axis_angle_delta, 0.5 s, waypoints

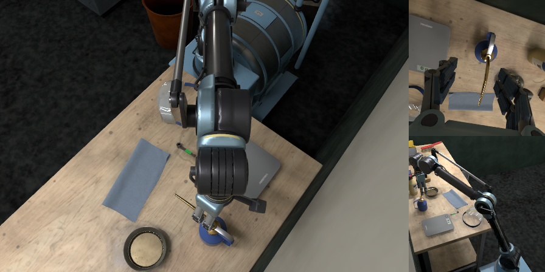R 868 478 1126, 0 0 -100, 100 5 0, 78. Camera 1010 558 1858, -33 -26 -91, -63 77 0

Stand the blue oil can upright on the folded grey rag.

position: 2.2 1.2 -6.2; rotation: 0.37 -0.09 0.92 1.1; gripper: 7.0
